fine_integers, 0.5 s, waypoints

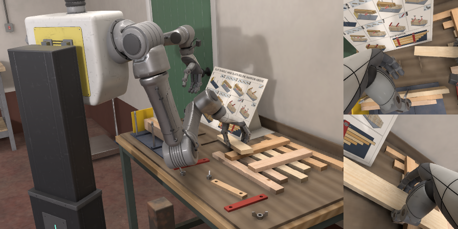R 532 -325 62, -1 -6 -100, 70 -71 4, 44, tips 14 22 134, 25 82 136, 6 82 135, -11 82 131. L 582 -89 271, -58 0 -81, -81 13 58, 56, tips 13 -15 134, 25 -86 135, 6 -87 135, -11 -87 131. Base. Camera -906 -996 716, 79 54 -31, 54 -84 -8
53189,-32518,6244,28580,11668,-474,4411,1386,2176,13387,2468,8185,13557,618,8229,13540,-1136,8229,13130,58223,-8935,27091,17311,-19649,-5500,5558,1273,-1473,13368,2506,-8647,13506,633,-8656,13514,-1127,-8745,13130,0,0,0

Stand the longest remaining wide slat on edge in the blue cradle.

52959,-28604,14137,25988,13208,2393,2944,1660,5581,12307,2351,6274,13108,604,7215,13259,-1132,7761,13042,57049,-14288,26304,17260,-19680,-5348,5596,1273,-1484,13369,2504,-8664,13507,635,-8688,13475,-1126,-8755,13132,1,-4,-2
